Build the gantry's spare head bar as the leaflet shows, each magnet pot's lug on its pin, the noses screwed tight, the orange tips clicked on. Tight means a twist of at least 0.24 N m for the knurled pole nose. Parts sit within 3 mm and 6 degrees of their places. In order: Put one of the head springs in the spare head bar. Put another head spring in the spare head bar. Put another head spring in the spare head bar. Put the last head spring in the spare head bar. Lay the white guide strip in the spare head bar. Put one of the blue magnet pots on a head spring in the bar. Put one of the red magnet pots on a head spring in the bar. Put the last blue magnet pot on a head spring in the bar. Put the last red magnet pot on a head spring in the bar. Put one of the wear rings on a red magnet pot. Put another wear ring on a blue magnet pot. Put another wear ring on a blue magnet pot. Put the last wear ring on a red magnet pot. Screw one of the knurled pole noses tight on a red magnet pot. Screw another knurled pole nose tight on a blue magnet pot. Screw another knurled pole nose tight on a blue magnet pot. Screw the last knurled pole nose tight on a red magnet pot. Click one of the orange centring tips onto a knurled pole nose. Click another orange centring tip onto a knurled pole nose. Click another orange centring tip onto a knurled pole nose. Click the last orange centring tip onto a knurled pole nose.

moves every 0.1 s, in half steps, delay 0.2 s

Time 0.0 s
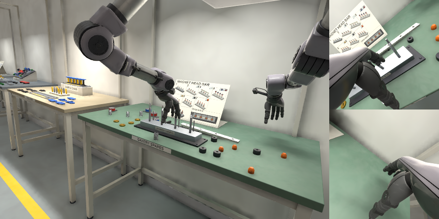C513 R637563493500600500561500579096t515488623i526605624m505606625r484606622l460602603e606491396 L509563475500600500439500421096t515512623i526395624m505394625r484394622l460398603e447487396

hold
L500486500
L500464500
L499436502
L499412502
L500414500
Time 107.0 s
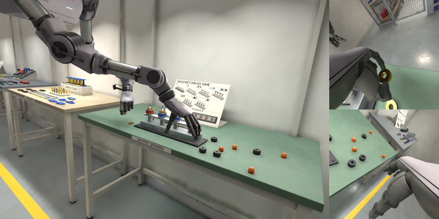C513 R518563427500600500595500470096t515488623i526605624m505606625r484606622l460602603e416491423 L444569529500600500487500599017t514476608i523432610m505456565r488459558l473462553e376485581

L601424459
L616458454
L627478447
L631486445
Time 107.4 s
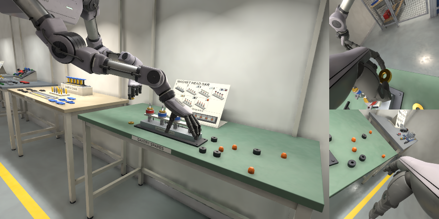C513 R518563428500600500595500470096t515488623i526605624m505606625r484606622l460602603e416491423 L460550522500600500487500599018t514477608i523432610m505455563r488458556l472461551e390489579

L629490448
L633490446
L631492447
L629498448
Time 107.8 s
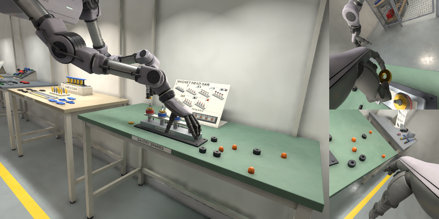C513 R518563427500600500595500470096t515488623i526605624m505606625r484606622l460602603e416491423 L486547512499600500487500599017t514476608i523433610m505455563r488458556l472461551e412503554

L616512454
L600526461
L566536473
L531536488
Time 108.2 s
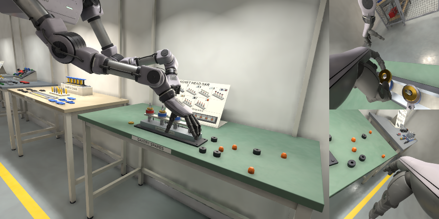C513 R518563427500600500595500470096t515488623i526605624m505606625r484606622l460602603e416491423 L512548501499600499487500599017t514476608i523433610m505455563r488458556l472461551e435500534

L507526500
hold
L502502501t503492497i499508496r500499499l500499500
hold
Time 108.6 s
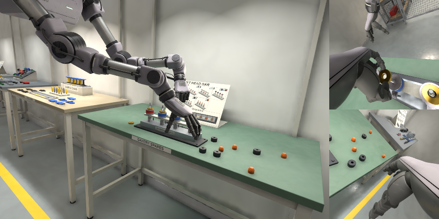C513 R518563427500600500595500470096t515488623i526605624m505606625r484606622l460602603e416491423 L518554499499600500487500599017t514476608i523433610m505455563r488458556l472461551e439498530

hold
L498506499
L497512498
L497516498
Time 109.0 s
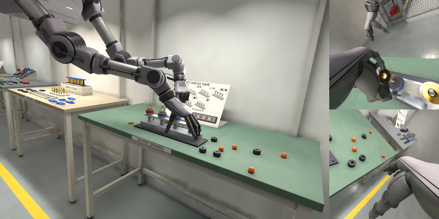C513 R518563427500600500595500470096t515488623i526605624m505606625r484606622l460602603e416491423 L518554499500600500487500599017t515477609i523433610m505455563r488457555l472460551e439499530

L498518499
L500534500
L500548500t502493498i499506497
L500546500t501498499i500502499
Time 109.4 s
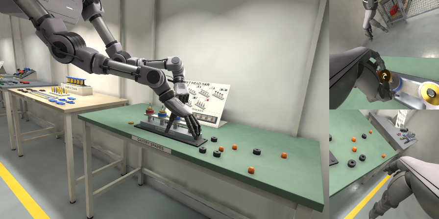C513 R518563427500600500595500470096t515488623i526605624m505606625r484606622l460602603e416491423 L518558499500600500487500599017t515477609i523433610m505455563r488457555l472460551e439499529

L500530500t500501500i500499500
L500516500
Lt500502500i500499500
Lt500502500
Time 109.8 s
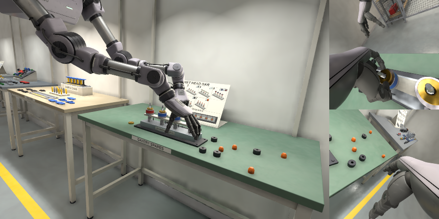C513 R518563427500600500595500470096t515488623i526605624m505606625r484606622l460602603e416491423 L518566499500600500487500599018t515477608i523431610m505455563r488457555l472460551e440498527

Lt500504500i500497500
Lt500506501i501493500m500501503r500501503l500501502
L500494500i501493500m500501507r500501505l500501504
L500474500t500503500i500494500m500502507r500501505l500501504
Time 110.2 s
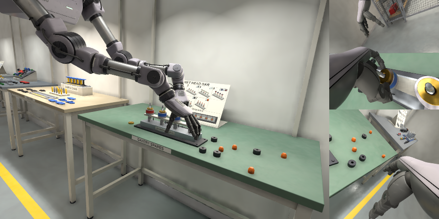C513 R518563427500600500595500470096t515488623i526605624m505606625r484606622l460602603e416491423 L518566498500600500487500599023t515480608i523430609m505455563r488457556l472460551e440498527

L499446502t500499499i500499500m500500506r500501506l500501505
L494408501i500502500m500500505r500501505
L481384505i500502500r500501505l500501504
L450388512500500500500t500501500i500499500l500501502
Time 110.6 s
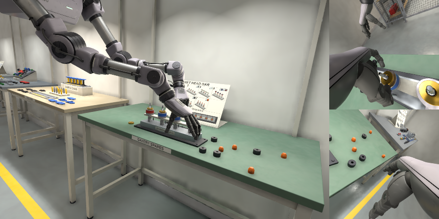C513 R518563427500600500595500470096t515488623i526605624m505606625r484606622l460602603e416491423 L517559499500600500487500599028t515483608i524423609m505457571r489459563l473461557e438499530

L415404523
L384444532i500499500
L372482536
L373520546
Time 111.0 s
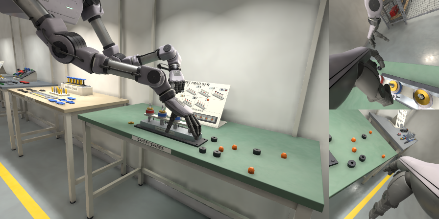C513 R518563427500600500595500470096t515488623i526605624m505606625r484606622l460602603e416491423 L505537502502600501487500599028t515484608i524423609m505457574r489460566l473462559e424503543

L377548558
L395570567
L406582571
L419592574
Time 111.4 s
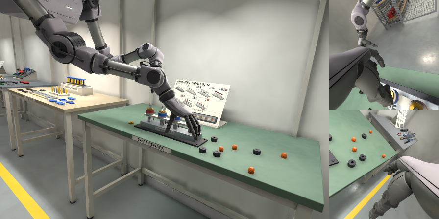C513 R518563427500600500595500470096t515488623i526605624m505606625r484606622l460602603e416491423 L480542511501600501487499599029t515484608i524424609m505457574r489460566l473462559e402499565

L429596573
L436600576
L440602578
L445598574
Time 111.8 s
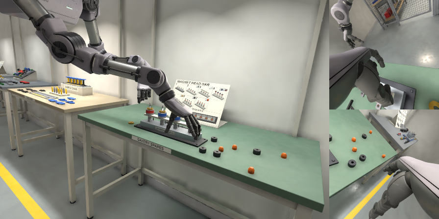C513 R518563427500600500595500470096t515488623i526605624m505606625r484606622l460602603e416491423 L464561526500600500487500599029t515484608i524424609m505457574r489460566l473462559e389491577

L455586561
L467564545
L479540530
L491518515
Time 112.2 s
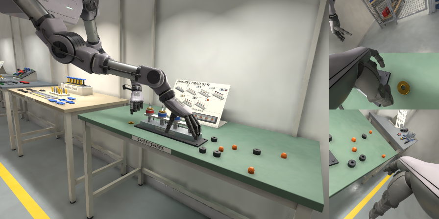C513 R518563427500600500595500470096t515488623i526605624m505606625r484606622l460602603e416491423 L453580541500600500487500599029t515484608i524424609m505457574r489460566l473462559e386490578

L497506505
hold
hold
hold
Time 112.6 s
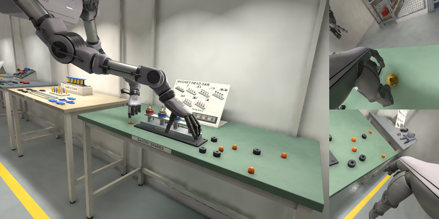C513 R518563427500600500595500470096t515488623i526605624m505606625r484606622l460602603e416491423 L451584543500600500487500599029t515484608i524424609m505457574r489460566l473462559e385490578

hold
L501500498
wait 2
L500502500
L500522500
L501542498
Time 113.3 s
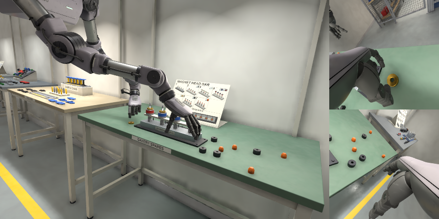C513 R518563427500600500595500470096t515488623i526605624m505606625r484606622l460602603e416491423 L452584543500600500487500599029t515484608i524424609m505457574r489460566l473462559e386490578

L499548497
L499540497t500499500i500502500
L500530500t500496500i499505500
L500522500t500492500i499508500
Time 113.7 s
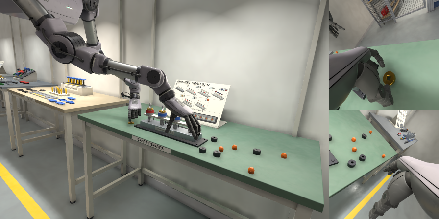C513 R518563427500600500595500470096t515488623i526605624m505606625r484606622l460602603e416491423 L451592543500600500487500599029t515484608i524424609m505457574r489460566l473462559e388495571

Lt500494500i499505500
L499504502i499505500
hold
Lt501500500i500502500r500500499
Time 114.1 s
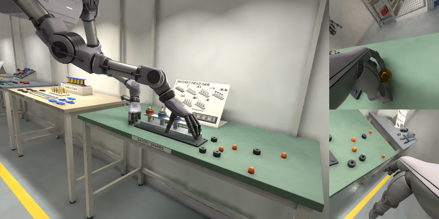C513 R518563427500600500595500470096t515488623i526605624m505606625r484606622l460602603e416491423 L452595543500600500487500599019t515478608i523431609m505457574r489460566l473462559e388497569

Lt501497499i500504498m500500497r500500497l500500498
L499502502t501494499i500507498
L499496502m500500497r500500497l500500497
L499476502500498500500t500493499i499508498m500500497r500500497
L502450501500496500500t500492498i499508497m500500497l500500498
L507412500500494500500t501491498i499509497m500500497r500500497l500500498
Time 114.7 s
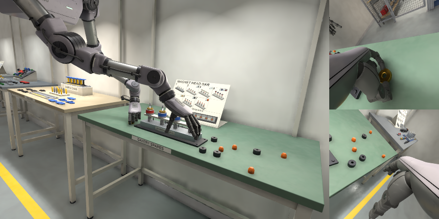C513 R518563427500600500595500470096t515488623i526605624m505606625r484606622l460602603e416491423 L451594543500600500487500599017t515477608i523433609m505457571r489460563l473462557e388496571

L510382495500490500500m500500497l500500498
L519366488500490500500m500500497r500499497l500499498
L530366478497490501500
L552380462497488501500t502491497m500500497r500499498l500499498
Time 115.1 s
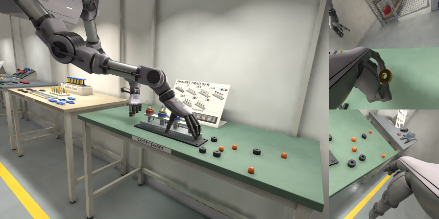C513 R518563427500600500595500470096t515488623i526605624m505606625r484606622l460602603e416491423 L453575542500600501481499598016t515477609i523434610m505457567r489459559l473462554e385482586

L570396447499488502500
L594430431500488500500m500499498r500499498l500499498
L610462425498488499500
L617484417498488499500
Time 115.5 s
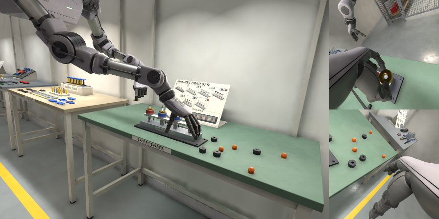C513 R518563427500600500595500470096t515488623i526605624m505606625r484606622l460602603e416491423 L465551534500600501474499597016t515477609i523434610m505456563r488458557l473461552e394478590

L619490418500488500500
L620492417500488500500
L620492417501488498500
L620492417501488498500
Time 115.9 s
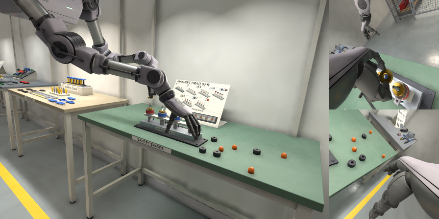C513 R518563427500600500595500470096t515488623i526605624m505606625r484606622l460602603e416491423 L488548518500600499466500594017t515477609i523434610m505456563r488458556l472460551e408501561

L620492417501488498500
L619494418503488499500
L617500417503488499500
L609514424501490498500
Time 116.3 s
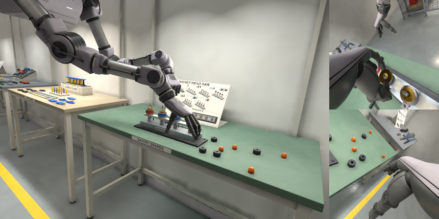C513 R518563427500600500595500470096t515488623i526605624m505606625r484606622l460602603e416491423 L513546501499600499458501591017t515477609i523434610m505456563r488458556l472460551e429503533

L597528435502490497500
L563538459502492497500
L532540480
L507530497
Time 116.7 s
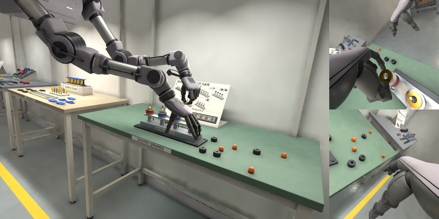C513 R518563427500600500595500470096t515488623i526605624m505606625r484606622l460602603e416491423 L534550487499600500452500587017t515477609i523434610m505456563r488458556l472460551e447493516

L501512503501498498500
hold
hold
L500502500
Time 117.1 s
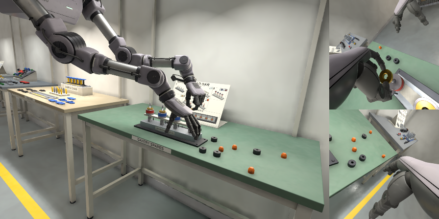C513 R518563427500600500595500470096t515488623i526605624m505606625r484606622l460602603e416491423 L536554485500600500450500587017t515477609i523434610m505456563r488458556l472460551e448492515

hold
L503504499
L505508496
L506512494498500499500
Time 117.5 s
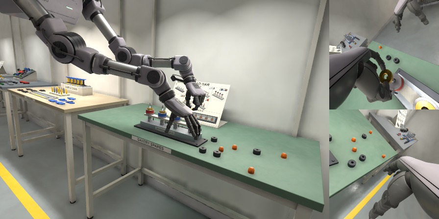C513 R518563427500600500595500470096t515488623i526605624m505606625r484606622l460602603e416491423 L536554485500600500450500587017t515477609i523434610m505456563r488458556l472460551e448492515

L503514495
L503524499
L500542500
L500550500t501495498i500504498
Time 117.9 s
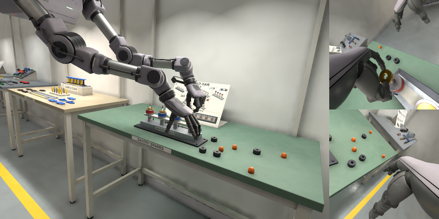C513 R518563427500600500595500470096t515488623i526605624m505606625r484606622l460602603e416491423 L537557484500600500450500587017t515477609i523434610m505456563r488458556l472460551e449491514

L499544497t500499500i500500501
L501524498t500501500i500499500
L500512496
Lt500502501i500499500
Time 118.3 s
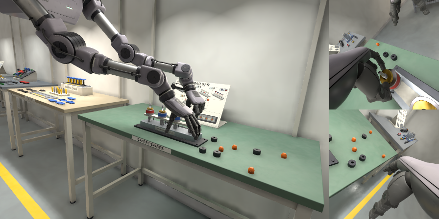C513 R518563428500600500595500470096t515488623i526605624m505606625r484606622l460602603e416491423 L537565485500600500450500587017t515477609i523433610m505456563r488458556l472460551e453488513

Li500499500
Lt500505500i500495500m500500501
Lt501506500i501493500m500501505r500502505l500501504
Lt501506500m500502507r500501505
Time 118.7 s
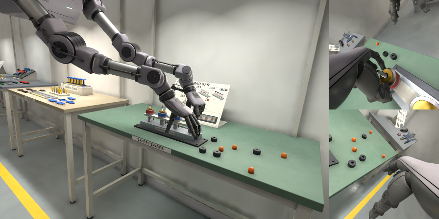C513 R518563427500600500595500470096t515488623i526605624m505606625r484606622l460602603e416491423 L537566485500600500450500587020t515479609i523432610m505456563r488458556l472460551e453488512

Lt501504500m500501507r500500506l500501505
R496492491500504500500 L499488502m500500506r500501506l500501504
R491480473500508500500 L499464502t500501500m500499504l500501504
R483460447500516500500 L500432500t500498500r500501503
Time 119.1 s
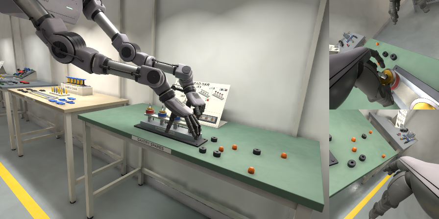C513 R518563427500600500595500470096t515488623i526605624m505606625r484606622l460602603e416491423 L537566484500600500450500587029t516485609i523425610m505457570r488459562l473462556e453488513

R476440421500526500500 L500402500t500496500
R469426406500532500500 L500402500m500500501
R467420397499534502500 L500424500
R469420398499532502500 L500458500
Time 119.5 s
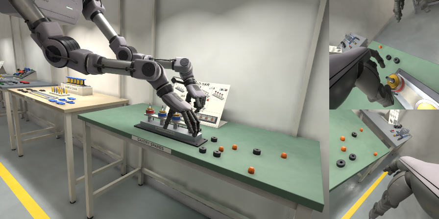C513 R514553415501600500590500457096t515488623i526605624m505606625r484606622l460602603e409497421 L537551484501600500450501587027t516483609i523425610m505456573r489460566l473462559e447493515

R471424402499532502500 L502480501
R476438421500526500500
R482458446500518500500 L500500500
R490476468499510502500
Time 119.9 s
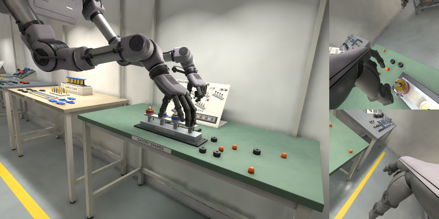C513 R508538395500600500578500438096t515488623i526605624m505606625r484606622l460602603e406499413 L537543484500600500450501587026t516482609i523425610m505457574r489460566l473462559e447493515

R497490486
hold
hold
hold
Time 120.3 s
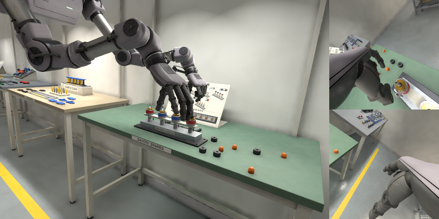C513 R506533389500600500574500433096t515488623i526605624m505606625r484606622l460602603e406498411 L537543484500600500450500587026t516482609i523425610m505457574r489460566l473462559e447493515

B500499501
B500497504
B500495510
B500492515
B499489521
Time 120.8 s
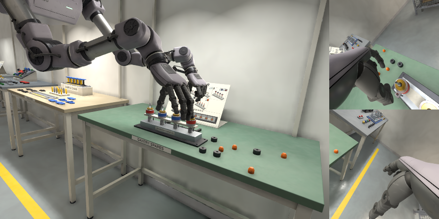C513 R506533389500600500575500433096t515488623i526605624m505606625r484606622l460602603e406498410 L537543485500600500450500586026t516482609i523425610m505457574r489460566l473462559e447493515

B499485526
B499483531
B499480536
B498477540
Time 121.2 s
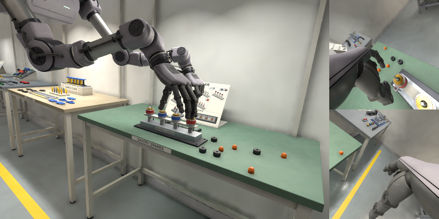C513 R510533394500600500579500438096t515488623i526605624m505606625r484606622l460602603e409498408 L534543491500600500444500583026t516482609i523425610m505457574r489460566l473462559e441493515

B498475545
B498472550
B499469555
B499467558
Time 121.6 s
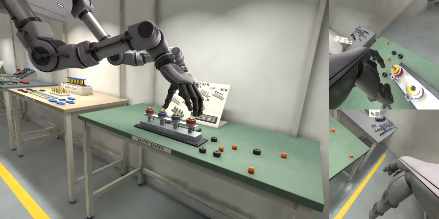C513 R515533402500600500585500448096t515488623i526605624m505606625r484606622l460602603e413498404 L527543501500600500435501576026t516482609i523425610m505457574r489460566l473462559e432493515

B499465563
B498463567
B498461570
B499459573
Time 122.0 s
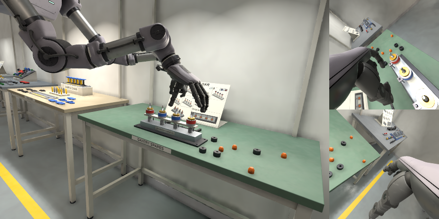C513 R520533415500600500593500463096t515488623i526605624m505606625r484606622l460602603e420498399 L516543515501600500423501563026t516482609i523425610m505457574r489460566l473462559e419493512

B499457577
B499456580
B499454582
B499454583
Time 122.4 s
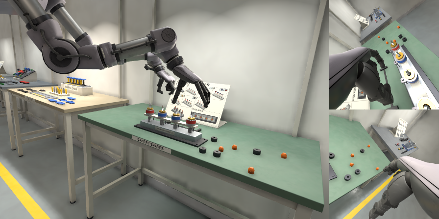C513 R524533432500600500599500484096t515488623i526605624m505606625r484606622l460602603e430498396 L498543529501600500411501545026t516482609i523425610m505457574r489460566l473462559e404493505

B499452587
B499451588
B499450588
B499449591
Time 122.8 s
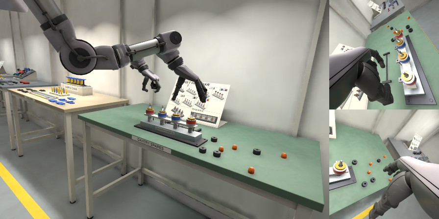C513 R524533452500600499600500508096t515488623i526605624m505606625r484606622l460602603e441498394 L475543540501600500403501523026t516482609i523425610m505457574r489460566l473462559e389493494

B499449591
B499450590
B499449591
B499449591
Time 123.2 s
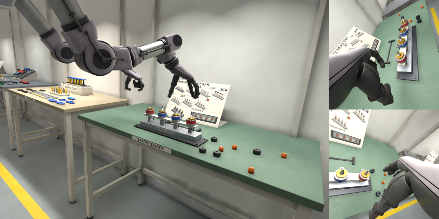C513 R518533473500600500594500534096t515488623i526605624m505606625r484606622l460602603e453498395 L448543545501600500400501497026t516482609i523425610m505457574r489460566l473462559e377493478

B499448593
B499450590
B499451589
B499452587
